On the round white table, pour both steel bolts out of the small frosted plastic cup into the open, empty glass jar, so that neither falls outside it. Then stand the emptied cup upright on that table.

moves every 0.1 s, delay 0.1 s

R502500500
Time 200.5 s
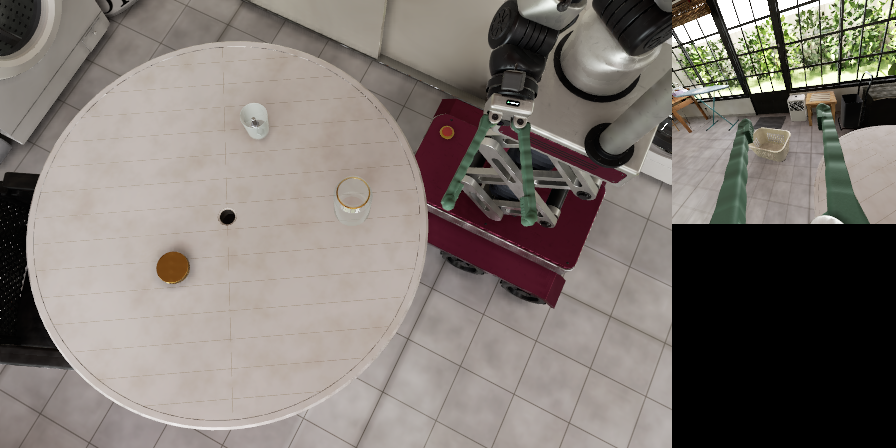C575 R553681301480519404402500520096e610595383

R497503503500501500500
R490509510501502499500
R481516519502503498500
R474522527502505497500
R470526531503506497500
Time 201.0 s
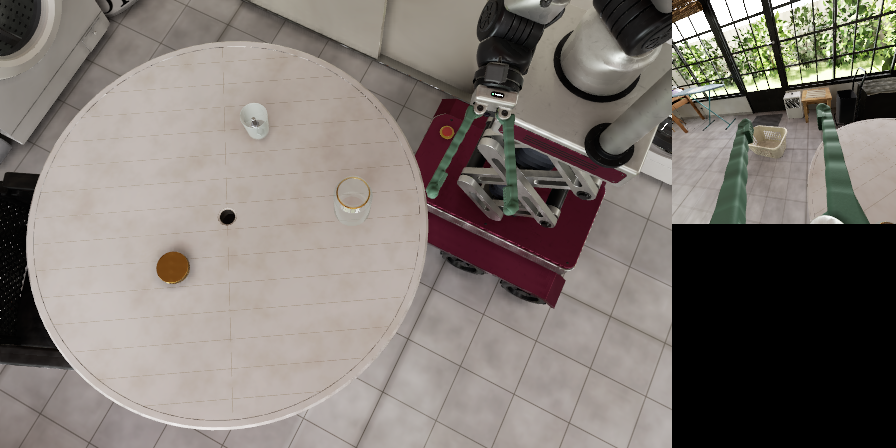C575 R547687308477521405403502524096e606596383

R469527532503506496500
R468527533504507496500
R468527533504507496500
R469527532504508496500
R469528532504509495500
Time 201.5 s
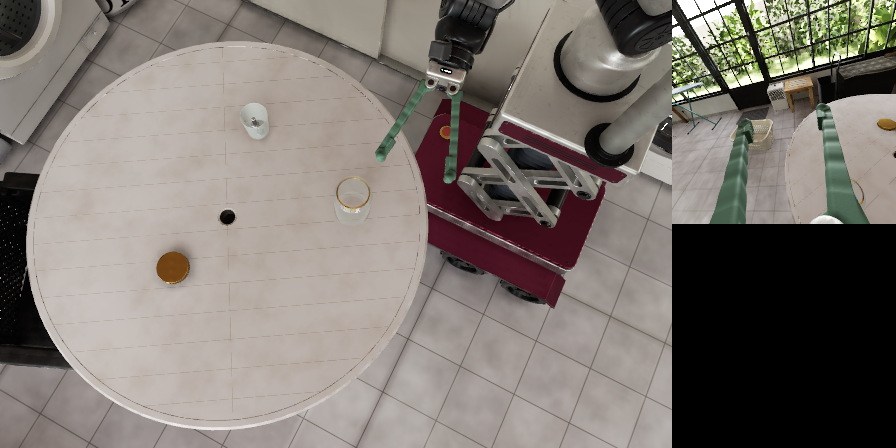C575 R529702326468529410407507535096e589602384

R469528532505509495500e464520504
R469528532505509494500e466520503
R469528532506510494500
R468529533506511494500
R468529533506512494500
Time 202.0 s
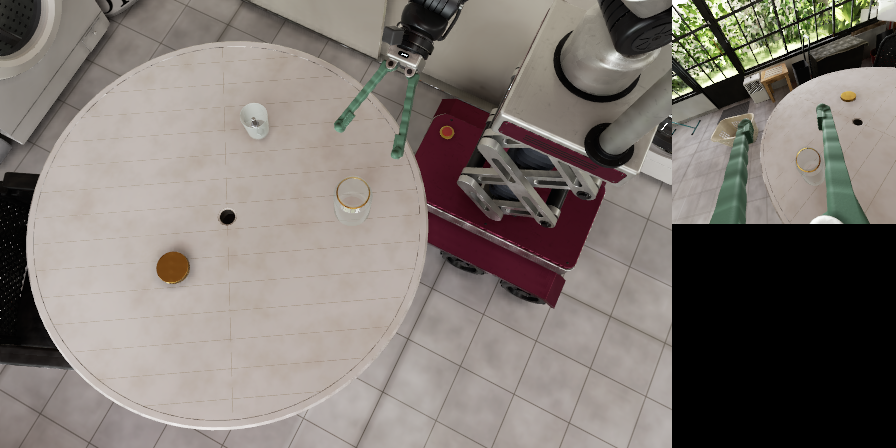C575 R511718345457541419415513551096e575609386

R468530532506512494500
R469530531507512493500
R469530532507513492500e474523499
R469530532508515492500
R469531531508515492500
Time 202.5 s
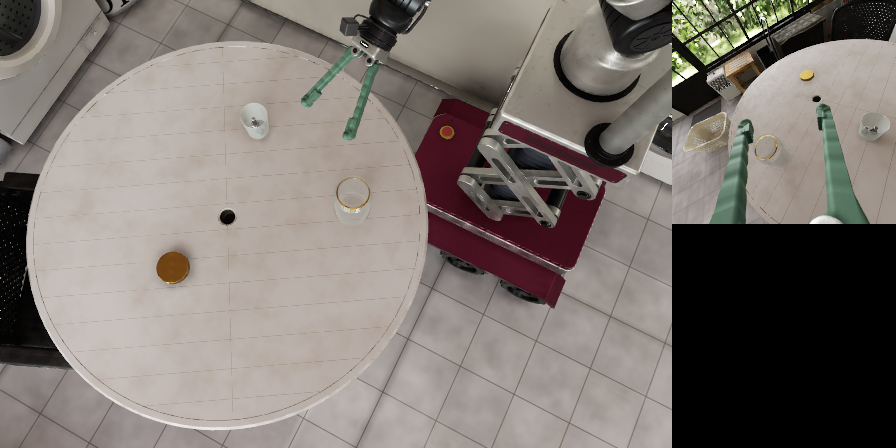C575 R492735363448556435431517570096e565618387

R470531529508515492500
R471531528508515491500
R474529525509515491500
R475528524509516491500
R477527521509516492500
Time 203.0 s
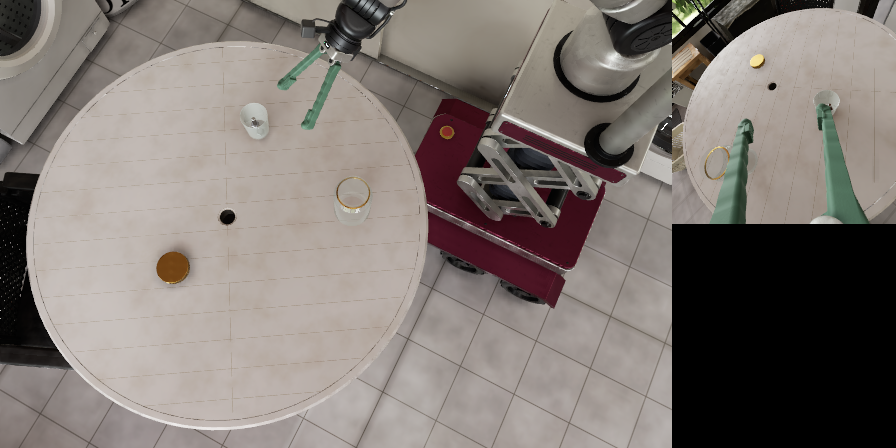C575 R475752379444573460456515588096e556627384

R480526518508515492500e479529492
R482526515508515491500
R484527513509515491500
R487524511508514492500e480531497
R489520507507513493500
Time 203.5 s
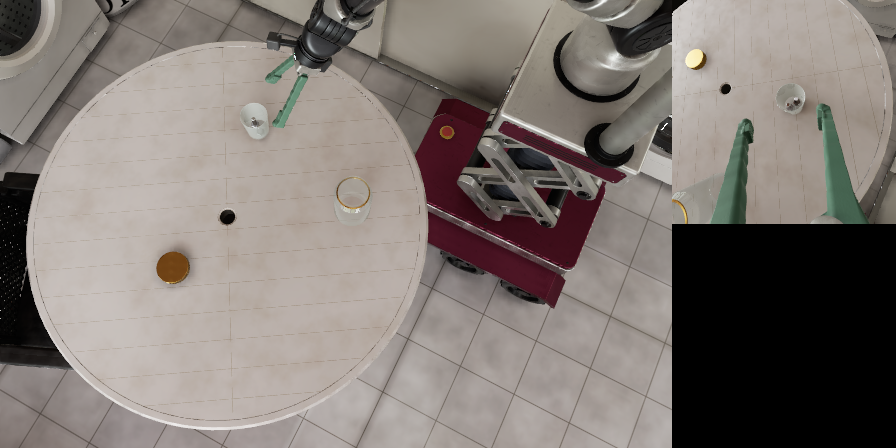C575 R464767389451586486484507598096e549637379

R492515504506510496500
R496510503504507498500
R499505501502504499500
hold
hold
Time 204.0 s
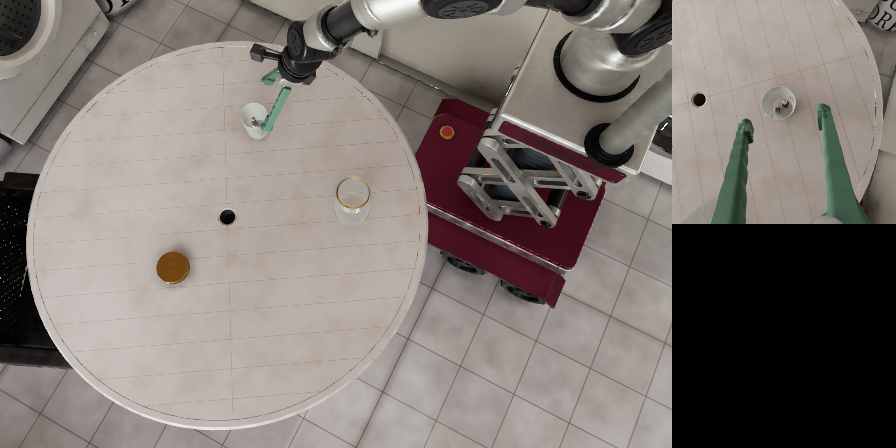C575 R459773391456590499498500600096e545645372

R503500500
hold
hold
hold
R504499499
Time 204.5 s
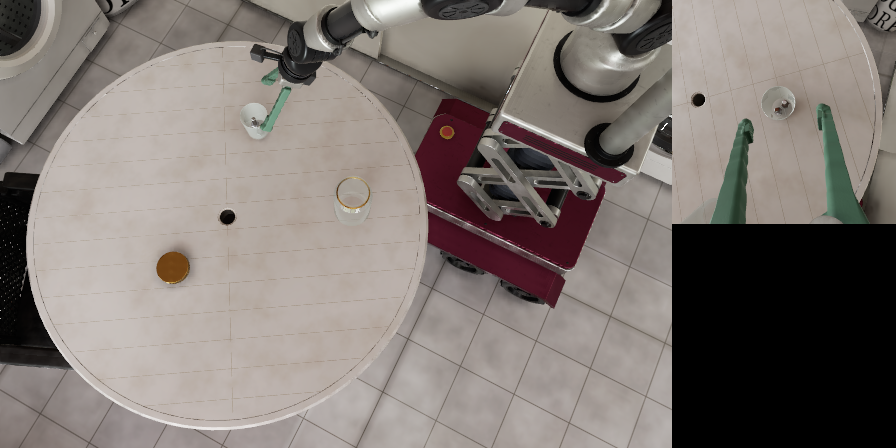C575 R460773391456590499498500600096e545645371

hold
hold
hold
R496503498
R489508496
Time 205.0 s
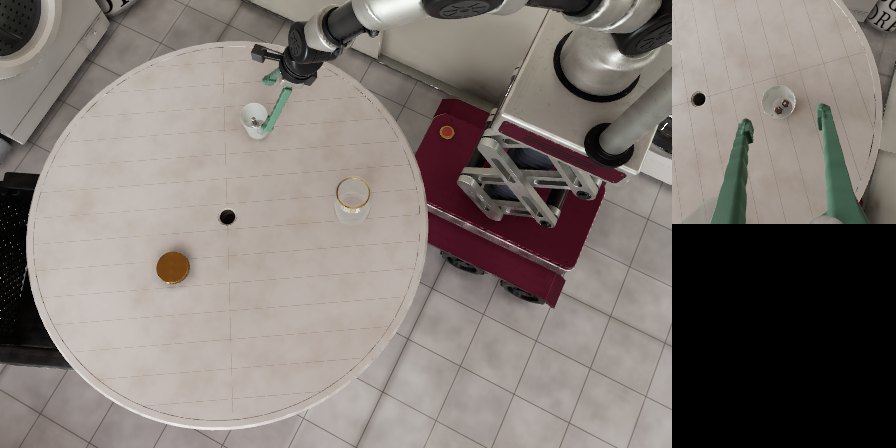C575 R460773390456590499498500600096e545645371

R484520496500500501500
R483529497
R484532499
R487529500
R491521500
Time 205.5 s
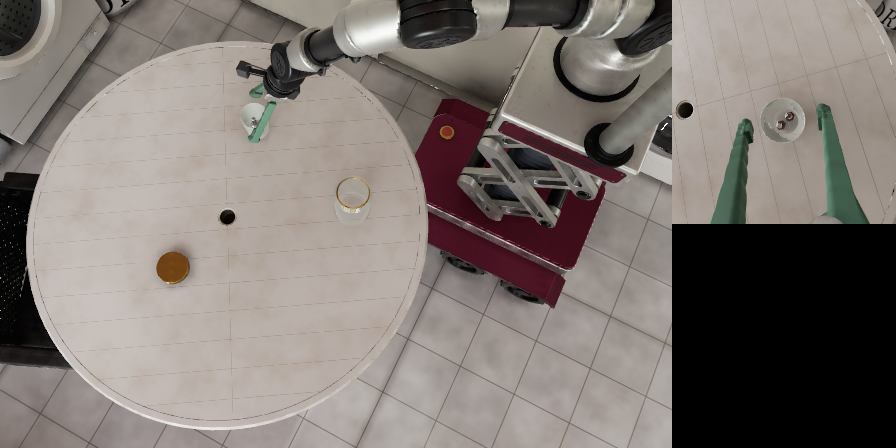C575 R450787389456590499498500600096e539660369

R495513500
R499505500
hold
hold
hold
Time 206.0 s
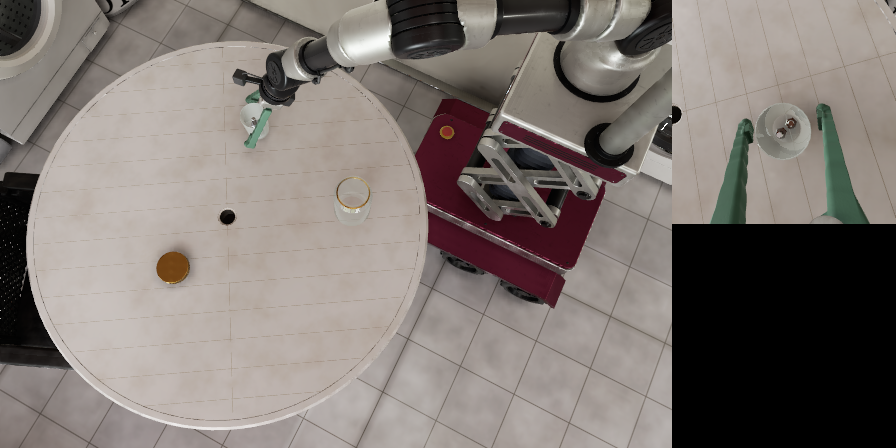C575 R448792389456590499498500600096e537667370

hold
hold
R501499501
hold
hold
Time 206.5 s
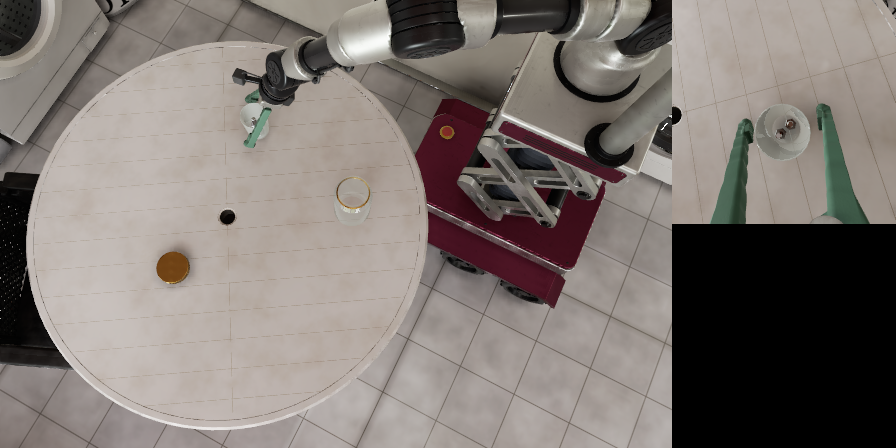C575 R447792389456590499498500600096e537667370

hold
R502498500500501501460
R502498500500501501460
R502499500500500500460
R503499501500500500473
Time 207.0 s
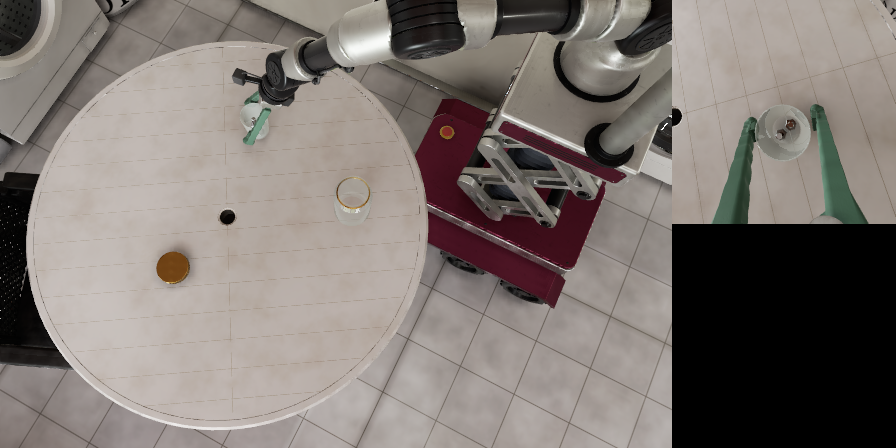C575 R447792389456590500499500600070e537667370

hold
R502500500
R502500500e494516507
Re493513514
Re493512517
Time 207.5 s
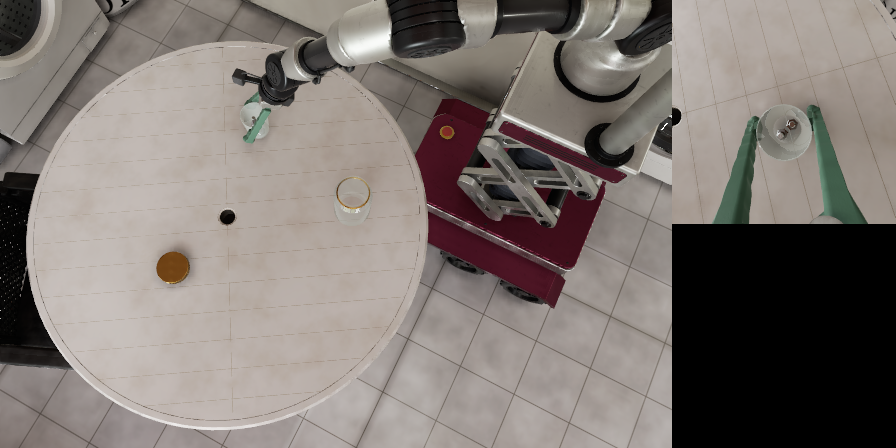C575 R447792389456590500499500600069e537667370

Re493513516
hold
R502494500e495510511
R503486499e498504506
R506475498500498500500e502495499
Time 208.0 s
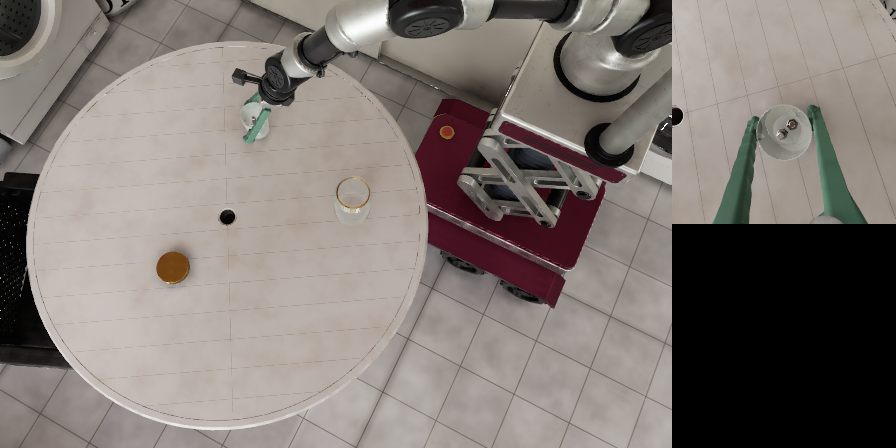C575 R447790389456590500499500600069e536664378

R511467493500495499500e505488496
R514464490500490497500e506487494
R517470488500486493500e504494494
R518475487501483491500e501499494
R518481488502483491500e498506494
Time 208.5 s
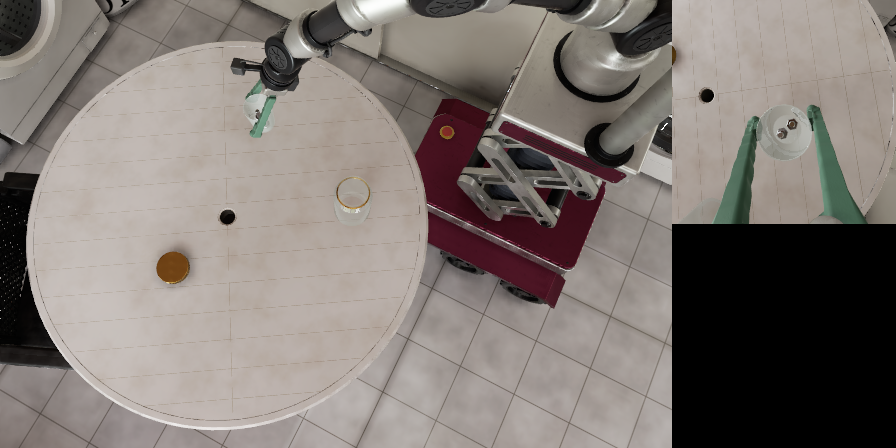C575 R454774384462592493482500598069e542650376

R517483488502483491500
R517486488503484491500
R517486489504484491500
R518488488505484491500
R518489488505484491500
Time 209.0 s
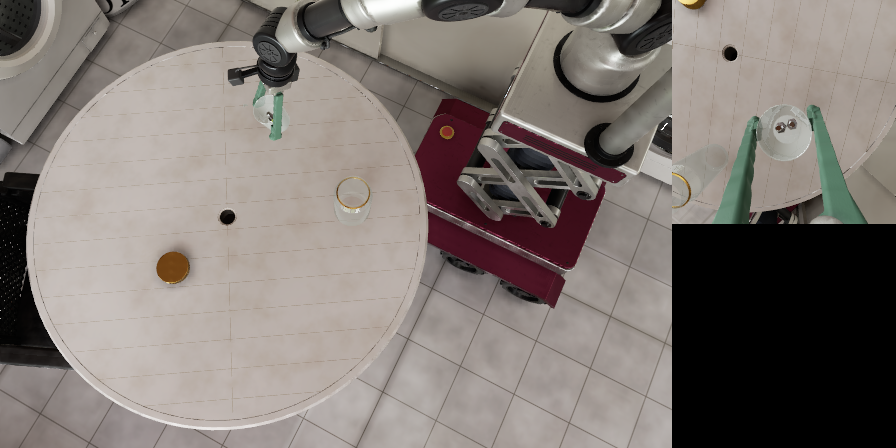C575 R463766378481598490452500587069e545646371

R518490488506484491500
R517490489507484491500
R518491488507484492500
R518492489507485493500
R518492489508485493500
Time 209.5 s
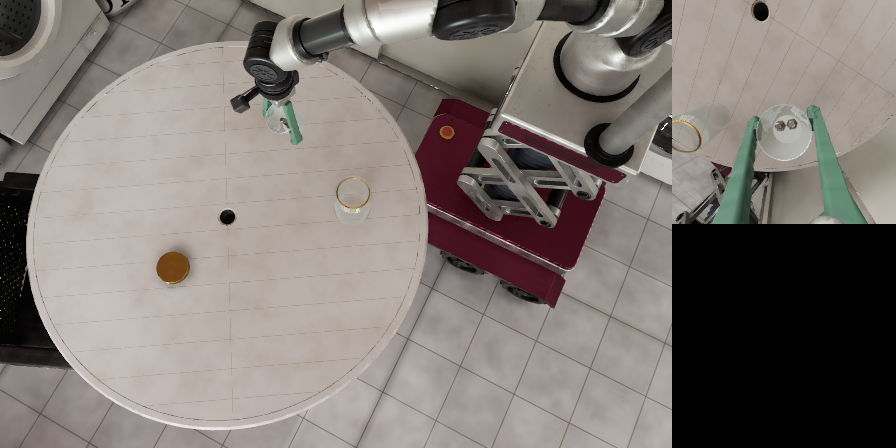C575 R472762372499600499427500569069e548646363

R518492488510485492500
R518493488510485493500
R518493489510485494500
R518493490511485494500
R519493489512485494500
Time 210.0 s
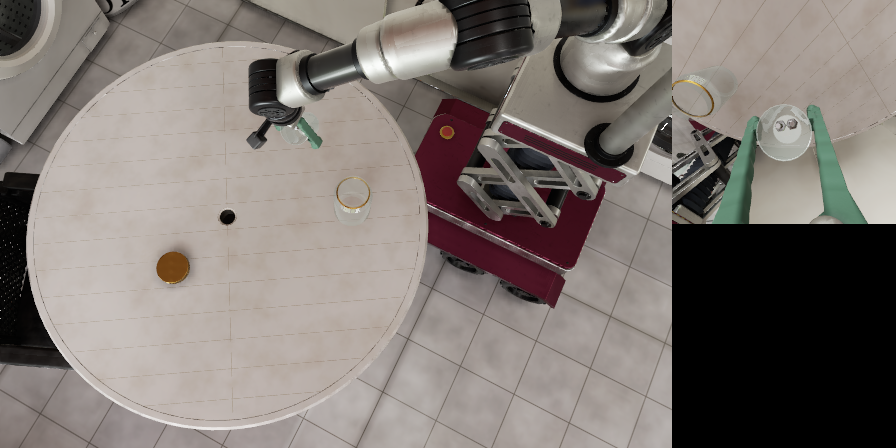C575 R481758367509598518411500545069e552646353

R518494488512486495500
R518494488513486496500
R518494489513486497500
R518495489514487497500
R518495490515488498500
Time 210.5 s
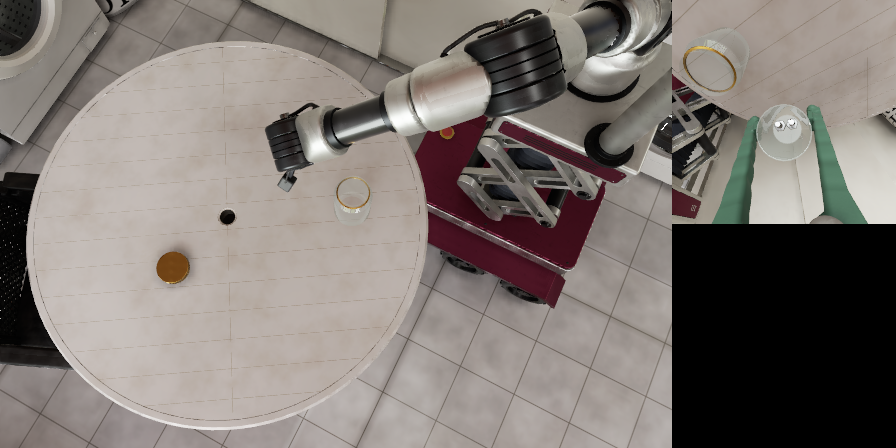C575 R490755360508590543402500519069e560648338

R517496489515488498500
R517496489515488499500
R518496489515488499500
R517495489516489500500
R515497490515491501500
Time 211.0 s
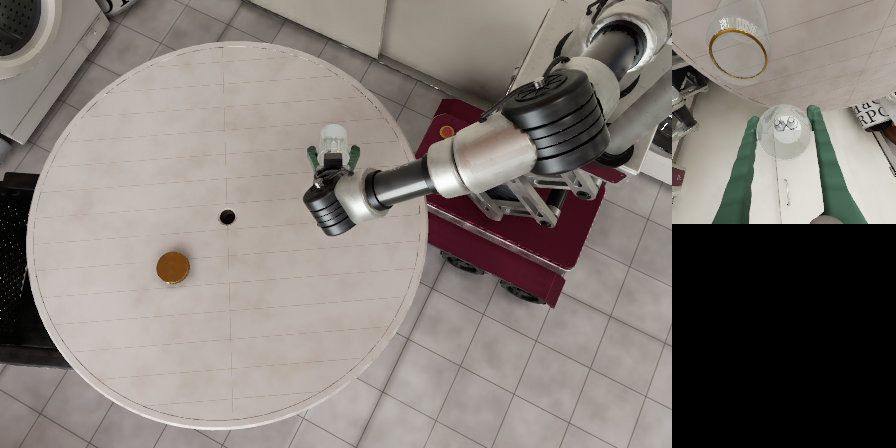C575 R499753355497575567400500496069e573653322

R513498491513492502500
R511498493510495501500
R508497495507497501500
R504499497504498500500
hold
